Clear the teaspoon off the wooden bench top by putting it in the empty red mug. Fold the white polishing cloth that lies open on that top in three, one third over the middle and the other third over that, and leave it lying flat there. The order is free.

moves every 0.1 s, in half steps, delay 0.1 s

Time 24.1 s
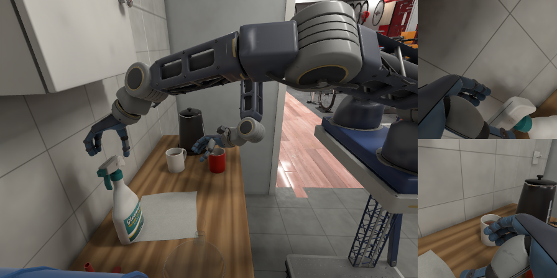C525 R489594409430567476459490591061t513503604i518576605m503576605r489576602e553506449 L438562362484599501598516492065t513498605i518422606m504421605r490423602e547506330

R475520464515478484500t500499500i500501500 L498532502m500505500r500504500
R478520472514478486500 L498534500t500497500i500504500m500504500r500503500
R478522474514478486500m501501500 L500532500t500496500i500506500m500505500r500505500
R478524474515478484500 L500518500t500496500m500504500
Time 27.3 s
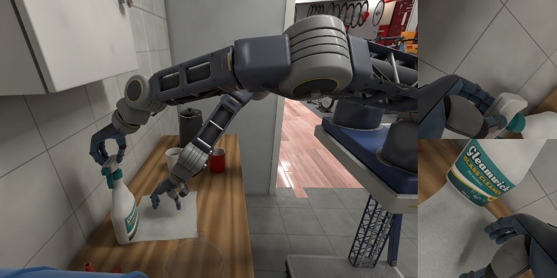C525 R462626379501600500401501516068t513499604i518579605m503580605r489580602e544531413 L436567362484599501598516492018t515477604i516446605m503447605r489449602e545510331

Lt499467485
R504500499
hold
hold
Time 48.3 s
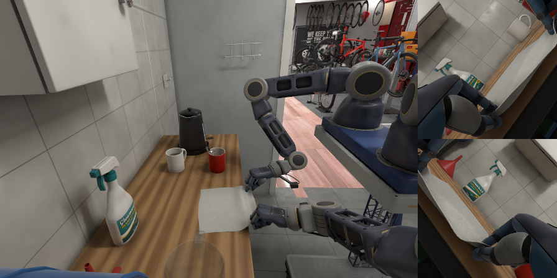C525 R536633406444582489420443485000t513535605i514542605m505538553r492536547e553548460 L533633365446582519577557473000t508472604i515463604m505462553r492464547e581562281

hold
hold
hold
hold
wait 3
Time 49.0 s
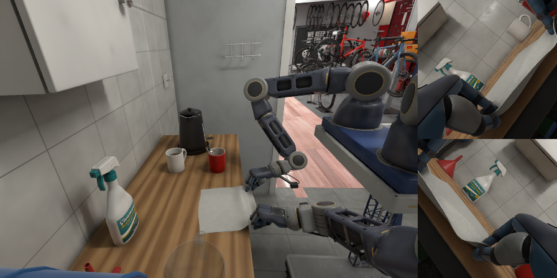C525 R536633406444582489420443485000t513535605i514542605m505538553r492536547e553548460 L533633365446582519577557473000t507469604i516465603m505462553r492464547e581562281

hold
hold
R500486500499500494500 L504486501499500494500
R500472500498500486500 L506472501500500488500
R494470501499500480500 L504468501498500486500
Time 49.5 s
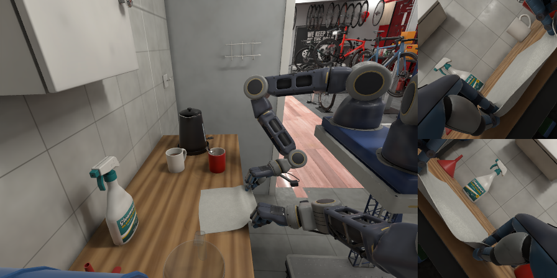C525 R536631406446584489418445485000t513535605i514543605m505538553r492536547e553546460 L533630365449584519579555473000t507469603i516465603m505462553r492464547e580560281

R489474502498500475500 L500470500499500482500
R486478502499500471500 L492472499498500475500
R484482501499500469500 L488478500497500469500
R482488501497500469500 L484486501497500467500e464420521
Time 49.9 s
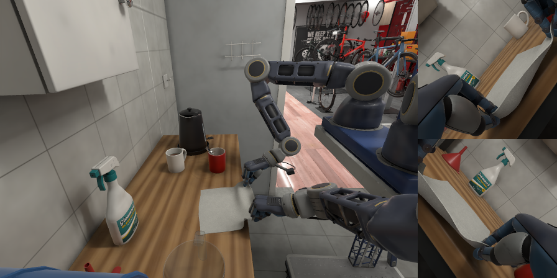C525 R534625406464592488409462485000t513536605i514543606m505538553r492536547e553530462 L533624365463591518587541472000t507469603i516465603m505462553r492464547e576547281

R480492501497500469500 L480490501497500467500
R478494500497500469500 L478494500497500467500
R477498502497500469500 L477498502497500467500
R477502502499500467500 L475502502497500469500
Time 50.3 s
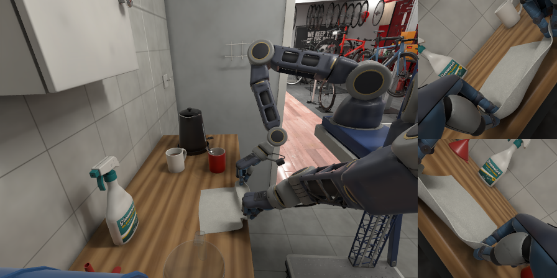C525 R530624406486598486402484486000t512536605i514543606m505538553r492536547e555515460 L529623365487598516594517472000t507469603i516465603m505462553r492464547e568530287

R476506500499500467500 L474506500497500469500
R478508500497500469500 L476510500497500467500e466444559
R479512503497500469500 L475512502497500467500e465448565
R479516503497498469500 L478516500497500467500
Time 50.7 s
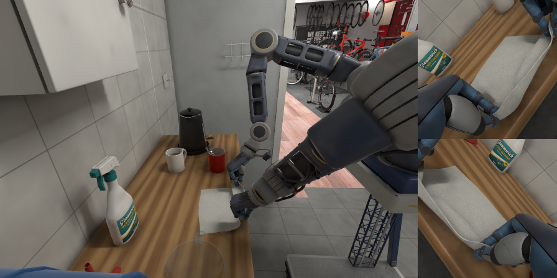C525 R525625406510598484401508486000t512536605i514543606m505538553r492536547e555506455 L524624365511598514596493472000t507469603i516465603m505462553r492464547e560516298

R480518501497498469500 L480520501497500467500
R482520501499500469500 L480524501497500467500
R484518499499500471500 L482522501497500471500
R490512500499500484500 L488512500499500484500
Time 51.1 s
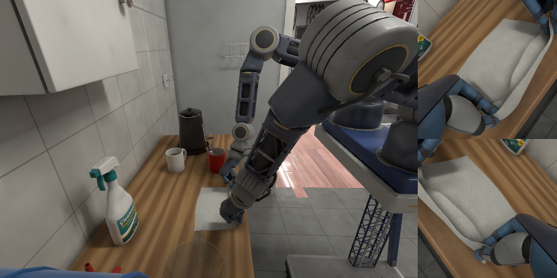C525 R521629406532593483406530485000t512536605i514543606m505538553r492536547e553504446 L520629365535593513591470472000t507468603i516465603m505462553r492464547e551507318

hold
R502502500500500498500 L502502500
hold
hold
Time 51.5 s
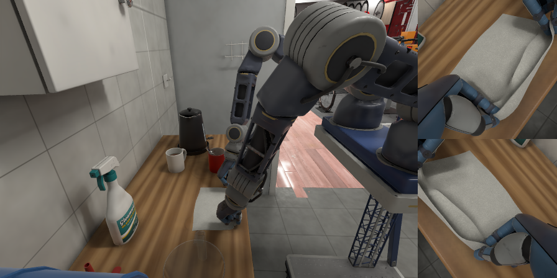C525 R520630406538591482408535485000t512536605i514543606m505538553r492536547e551505442 L519630366539591513590465472000t507468603i516465603m505462553r492464547e548505327

R512492500502500514500t502516494i503483493 L511494498500500512500t507489496i502510495
R522482500504500527500t502515494i503484493 L519486497500500524500t507490497i502509496
R525478498503500531500t502514495i503485494 L521480497501500531500
R525478498501500531500e519504556 L518480499503502531500t507490497i502507496
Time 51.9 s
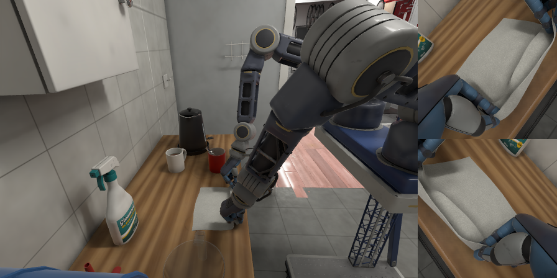C525 R523627407525595484404523486000t512536605i514543605m505538553r492536547e553504447 L521628365528595512593476472000t507469603i515466602m505462553r492464547e551507317

R525480498501500531500t502514495i503486494e516514551 L520480499503500531500i501507497e545548410
R525482498503500531500t502514495e511518542 L520482499503500531500t506491498
R525486496503500531500i502487495e505522531 L521484497503500531500i501507497
R527488498501500531500e502528525 L523486498503500531500
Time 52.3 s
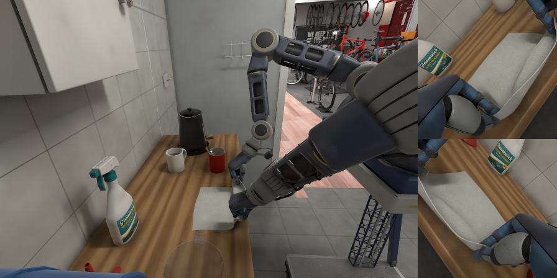C525 R527623406503599485401501486000t512535605i514542605m505538553r492536547e556506457 L524623365505599514596499472000t507469603i516466602m505462553r492464547e561516297

R527488498501500531500e499532520 L524486500503500531500t507492498
R527488498501500531500t503513496i496490496e497538518 L524486500503500531500
R527490498503500531500t504512496e494542513 L523486498503500531500
R525490498503500529500 L521488497503500529500
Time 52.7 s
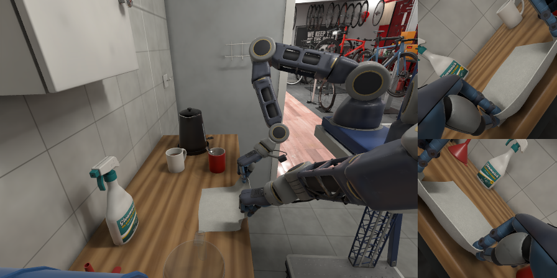C525 R532620406480597486404478486000t508538604i518540605m505538553r492536547e556512462 L528620365482597516593522472000t507469603i516466602m505462553r492464547e569528286

R516494499501500516500i499489495 L514494500501500516500
hold
hold
hold
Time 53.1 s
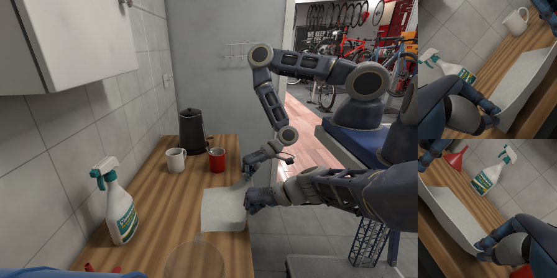C525 R534619405470595487406468485000t507537604i519539604m505538553r492536547e555518463 L530618365472595517591531472000t507469603i516466602m505462553r492464547e573535282

Ri497491496
hold
R502506500500500498500 L504504499500500498500
R504514501499500494500i496494497 L507512497501500494500
R504518501498500488500 L507518497500500488500
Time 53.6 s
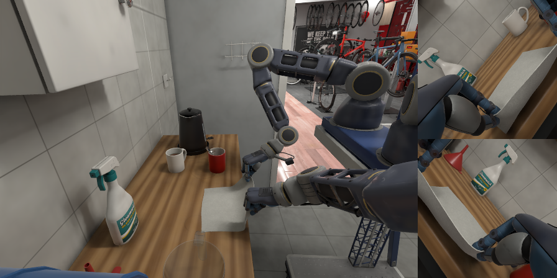C525 R534619405471595487406469485000t507538604i520537604m505538553r492536547e555518463 L530618365473595517591531472000t507469603i516466602m505462553r492464547e574535282

R500518502499500484500 L506520499499500484500
R495518503499500482500i498491496 L502520498497500481500
R493518503498500477500 L498518498498500477500
R493512503499500482500 L496512497499500482500
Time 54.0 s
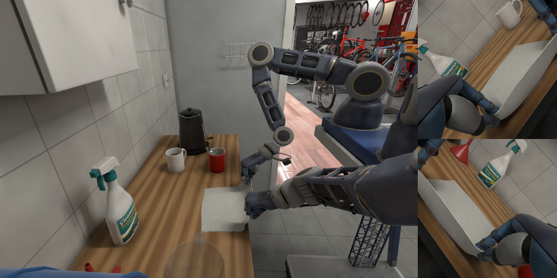C525 R534623406482597486403480486000t506538604i517539604m505538553r492536547e555516462 L531622364484597516594520472000t507469603i516466602m505462553r492464547e571532285

R498506502 L498506500499500492500
hold
L502502498
R502500502
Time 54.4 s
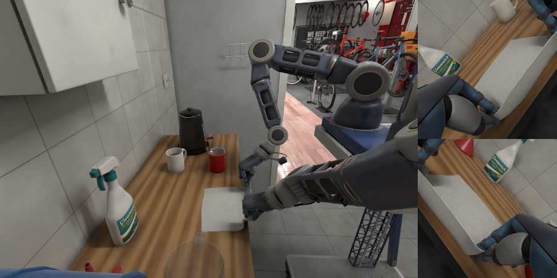C525 R534625406490598486402488486000t505538604i516539604m505538553r492536547e556514461 L531624364492598516595512472000t507469603i516466602m505462553r492464547e568528287

R495502503499500492500 L496502499499500492500
R483506503499500480500 L484506499497500479500
R473506502499500471500 L474508500497500471500
R473506502497500467500 L472510499497500467500
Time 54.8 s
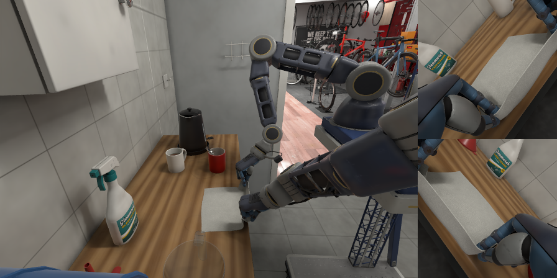C525 R531625406500599485401497486000t505538604i516539604m505538553r492536547e556511460 L529625364502599515596502472000t507469603i516466602m505462553r492464547e565524291

R475508504497500467500 L474512500497500467500
R475510502497500467500 L476514500497500467500
R477514502497500467500 L478516500497500467500
R479516503499500469500 L478518500497500469500
